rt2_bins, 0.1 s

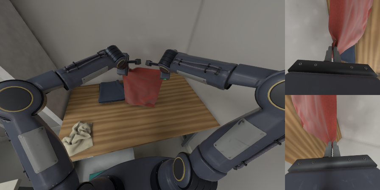R 548 -253 1212, 65 -23 -72, 68 -24 69, 4. L 626 -44 1214, 65 -23 -72, -68 24 -69, 4. Base. Head -12 48. Camera 51 -17 1601, 65 -14 -74, -21 -98 0

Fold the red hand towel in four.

0 119 131 122 130 131 128 241 119 131 122 129 131 127 249 128 128 128 128 128
